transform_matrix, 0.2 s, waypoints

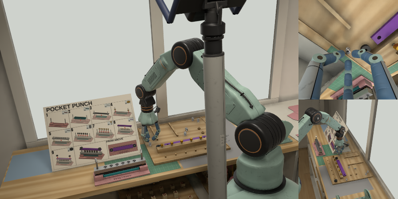R 557 138 56, 0 0 -100, -100 1 0, 19, tips 0 -18 146, 15 9 147, -15 8 147. Base. Camera -601 646 787, 84 -38 -38, -44 -90 -7
matrix: -0.005 -1.000 -0.001 0.557 -1.000 0.005 0.001 0.138 -0.001 0.001 -1.000 0.056; gripper: 0.019; thumb: 0.000 -0.018 0.146; index: 0.015 0.009 0.147; middle: -0.015 0.008 0.147
base: 0.000 0.000 0.000

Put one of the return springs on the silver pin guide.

matrix: -0.008 -1.000 0.002 0.558 -1.000 0.008 -0.001 0.139 0.001 -0.002 -1.000 0.034; thumb: 0.000 -0.018 0.147; middle: -0.015 0.009 0.147
